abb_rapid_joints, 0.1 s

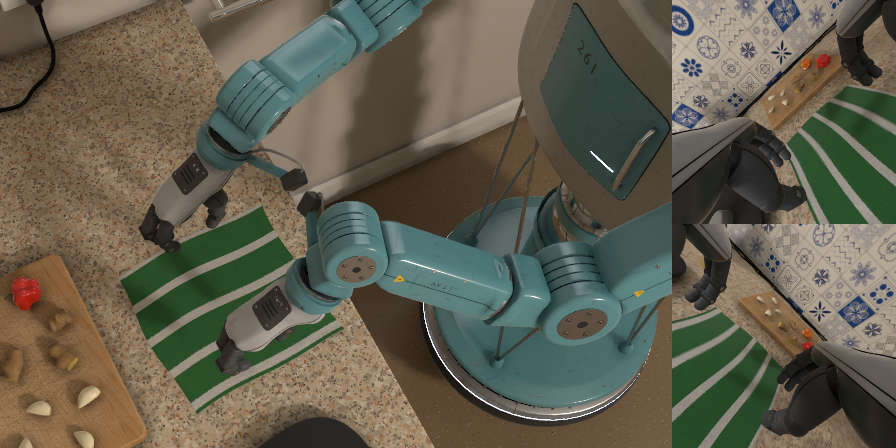R joints 59 5 -30 74 13 -84 25, 648 -107 961, 0 0 -100, 100 6 0, 39, tips 15 20 125, 21 74 125, 4 74 125. L joints 57 -6 -26 72 -1 -88 29, 637 65 961, 0 0 -100, -100 -6 0, 40, tips 15 -20 125, 21 -74 125, 4 -74 125. Torso joints 317. Camera 788 434 2094, -24 -37 -90, -88 47 4
T_ROB_R: MoveAbsJ [58.8,4.5,-30.4,74.0,13.1,-84.0,24.7], vmax, fine, tool0;
T_ROB_R: g_MoveTo 39.4;
T_ROB_R: Set_thumb [15.1,19.6,124.6];
T_ROB_R: Set_index [21.1,74.1,125.2];
T_ROB_R: Set_middle [4.2,74.1,124.9];
T_ROB_L: MoveAbsJ [56.7,-5.9,-25.8,72.4,-1.2,-87.6,29.1], vmax, fine, tool0;
T_ROB_L: g_MoveTo 39.5;
T_ROB_L: Set_thumb [15.2,-19.7,124.6];
T_ROB_L: Set_index [21.1,-74.1,125.2];
T_ROB_L: Set_middle [4.3,-74.3,124.9];
Set_torso [316.5];

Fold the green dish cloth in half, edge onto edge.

T_ROB_R: MoveAbsJ [58.7,4.3,-30.6,72.7,12.8,-82.7,24.7], vmax, fine, tool0;
T_ROB_R: g_MoveTo 39.2;
T_ROB_R: Set_thumb [15.3,19.6,124.7];
T_ROB_R: Set_index [21.0,74.3,125.2];
T_ROB_R: Set_middle [4.1,73.8,124.3];
T_ROB_L: MoveAbsJ [56.7,-5.0,-27.5,71.7,-0.6,-86.3,30.9], vmax, fine, tool0;
T_ROB_L: g_MoveTo 39.8;
T_ROB_L: Set_thumb [15.4,-19.7,124.7];
T_ROB_L: Set_index [21.0,-74.3,125.2];
T_ROB_L: Set_middle [4.2,-73.7,124.2];
